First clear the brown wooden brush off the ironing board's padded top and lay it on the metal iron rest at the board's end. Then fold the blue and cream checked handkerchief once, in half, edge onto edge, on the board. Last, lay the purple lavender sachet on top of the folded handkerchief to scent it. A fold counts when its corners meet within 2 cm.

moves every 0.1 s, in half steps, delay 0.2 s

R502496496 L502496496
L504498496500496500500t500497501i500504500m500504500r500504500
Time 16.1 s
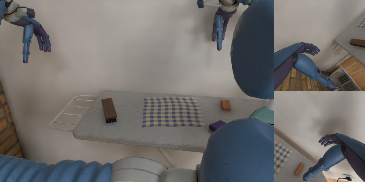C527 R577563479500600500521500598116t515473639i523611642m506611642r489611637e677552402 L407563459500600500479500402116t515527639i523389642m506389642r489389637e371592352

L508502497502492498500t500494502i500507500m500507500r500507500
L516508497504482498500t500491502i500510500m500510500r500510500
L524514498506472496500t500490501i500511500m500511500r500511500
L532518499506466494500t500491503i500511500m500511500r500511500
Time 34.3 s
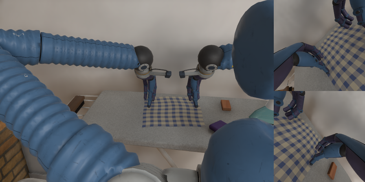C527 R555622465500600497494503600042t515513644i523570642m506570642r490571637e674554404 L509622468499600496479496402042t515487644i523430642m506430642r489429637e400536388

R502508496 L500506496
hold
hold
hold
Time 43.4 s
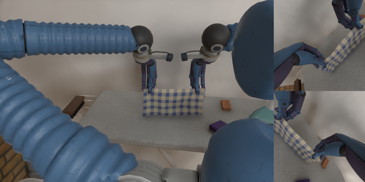C527 R554601454500600497494503600000t516533644i523549643m506548643r490542638e675543399 L509601457500600497478497402000t515465644i523449642m505451643r489456637e395532378

R508526555e487520515 L506524553
R508528557 L506528557
R506534555 L506532557
R504538554 L506538555e521512540
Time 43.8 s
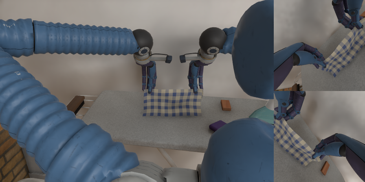C527 R554606465500600496494504600000t516533644i523549643m506548643r490542638e673546402 L509607468500600496478496402000t515465644i523449642m505451643r489456637e400530384

R506542553 L506542551
R506544549 L504544546
R507546543 L505544542
R505544539 L505544541
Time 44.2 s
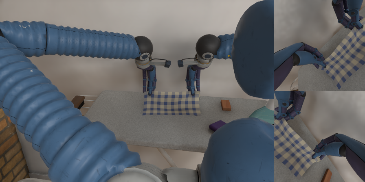C527 R555616477500600496494504600000t516533644i523549643m506548643r490542638e671553405 L510616480500600496478496402000t515465644i523449642m505451643r489456637e405532391

R503538534 L505538537
R504532530 L504530530
R504518520 L502518520
R503508510 L503508510
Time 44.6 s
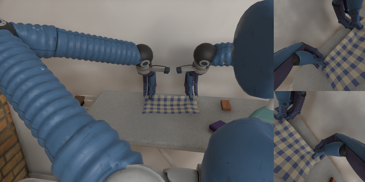C527 R555625485500600496494504600000t516533644i523549643m506548643r490542638e669559408 L511625488500600496478496402000t515465644i523449642m505451643r489456637e409533398

R502500504 L502500502502500500500
hold
hold
hold
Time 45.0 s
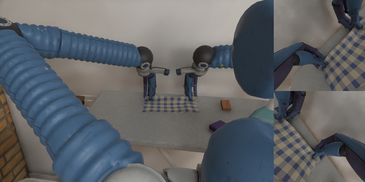C527 R556626487500600497494503600000t516533644i523549643m506548643r490542638e668560408 L511626490500600497478497402000t515465644i523449642m505451643r489456637e410533399

Rt499513498i498493496m500496497r500502500 Lt500488499i499506498m500505497r500499500
Rt499504500i499500498m500502498r500509500 Lt500498500i499500499m500499498r500492500
Rt498494500i500508499m500509499r500517501 Lt500508500i500493500m501492498r500486500
Rt499489501i500510500m500511500r500512500 Lt499512501i500491501m500490499r500490499
Rt499488500i500510500m500510500r500510500 Lt499513501i500491501m500491500r500490500
Rt500494500i500505500m500505500 Lt500506500i500496500
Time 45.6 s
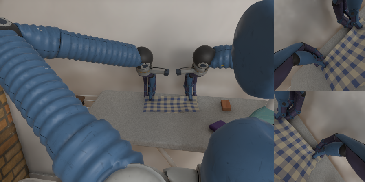C527 R556626487500600497494503600011t515529644i523556642m506556642r490556638e668560408 L511626490500600497478497402012t515471644i523444642m506444642r489445637e410534399

Ri500501500m500501500
hold
R502496502r500501500 L502496504
R503496512 L503496512
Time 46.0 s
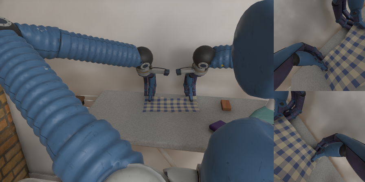C527 R556626487500600497494503600022t515523644i523560642m506560642r490560638e668560408 L511626490500600497478497402022t515476644i523440642m506440642r489439637e410534399

R502498522 L504498522
R504498526 L504498526
R504496526 L504496526
R502496524 L502494524
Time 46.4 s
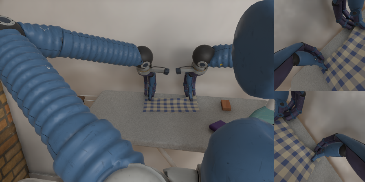C527 R556626491500600496494504600022t515523644i523560642m506560642r490561638e667561409 L511627494500600497478497402021t515476644i523440642m506440642r489439637e412533401

R503496516 L503496516
R504496506
L502496500
hold
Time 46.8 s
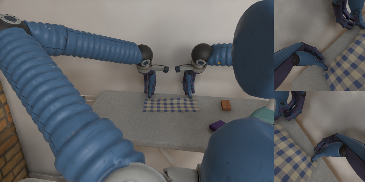C527 R556626495500600496494504600022t515523644i523560642m506560642r490561638e665562410 L511627498500600497478497402021t515476644i523440642m506440642r489439637e414533403

R500496498
hold
hold
R502488498t500496500i500503500m500503500r500503500 L502492496
R502476496t500493500i500507500m500507500r500507500 L502486496
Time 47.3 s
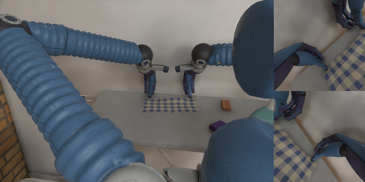C527 R556626495500600497494503600022t515523644i523560642m506560642r490561638e665562410 L511626498500600497478497402021t515476644i523440642m506440642r489439637e414533403

R502458496t500490500i500510500m500510500r500510500 L502478496
R503448492t500489499i500511500m500511499r500511500 L500472498e498506502
R506448476500496500500t500488499i500511500m500511500r500511500 L500462498e498502500
R510456455500492500500t500488499i500511500m500511500r500511500 L498456498
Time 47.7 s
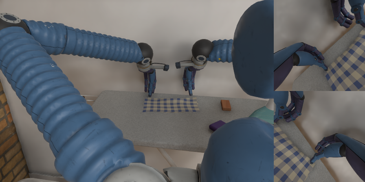C527 R556619495500600497494503600041t515513644i523570642m506570642r490571638e665558409 L511623498500600497478497402021t515476644i523440642m506440642r489439637e414532402

R518468429502488500500t500488498i500511500m500511500r500511500 L494452496
R523480408502486500500t500489498i500511500m500511500r500511500 L487454493
R526488396500484500500t500489498i500511500m500511500r500511500 L477456490
R524490394500484500500t500489501i500511500m500511500r500511500 L467454487
